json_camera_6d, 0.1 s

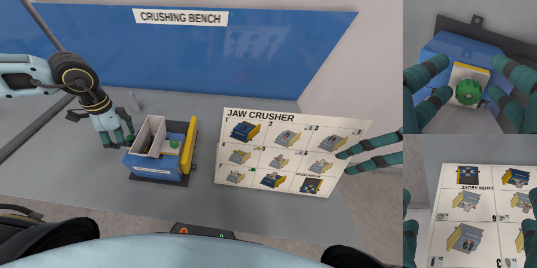R 387 67 291, 0 61 79, -100 -7 5, 112, tips 19 -66 131, 19 66 131, -19 66 131, -19 -66 131. L -254 13 443, 0 61 79, -16 -78 60, 39, tips 19 28 131, 19 -28 131, -19 -26 130, -19 28 131. Camera 543, 0 -61 -79
{"right": {"position": [0.387, 0.067, 0.291], "rotation": [-0.088, 0.791, -0.606, -0.996, -0.069, 0.054], "gripper": 0.112, "thumb": [0.019, -0.066, 0.131], "index": [0.019, 0.066, 0.131], "middle": [-0.019, 0.066, 0.131], "ring": [-0.019, -0.066, 0.131]}, "left": {"position": [-0.254, 0.013, 0.443], "rotation": [-0.987, 0.124, -0.098, -0.158, -0.785, 0.599], "gripper": 0.039, "thumb": [0.019, 0.028, 0.131], "index": [0.019, -0.028, 0.131], "middle": [-0.019, -0.026, 0.130], "ring": [-0.019, 0.028, 0.131]}}

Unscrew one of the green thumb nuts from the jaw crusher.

{"right": {"position": [0.387, 0.067, 0.291], "rotation": [-0.088, 0.790, -0.606, -0.996, -0.070, 0.054], "gripper": 0.112, "thumb": [0.019, -0.066, 0.131], "index": [0.019, 0.066, 0.131], "middle": [-0.019, 0.066, 0.131], "ring": [-0.019, -0.066, 0.131]}, "left": {"position": [-0.254, 0.007, 0.447], "rotation": [-0.966, -0.206, 0.154, 0.257, -0.768, 0.587], "gripper": 0.040, "thumb": [0.019, 0.028, 0.131], "index": [0.019, -0.028, 0.131], "middle": [-0.019, -0.028, 0.131], "ring": [-0.019, 0.028, 0.130]}}
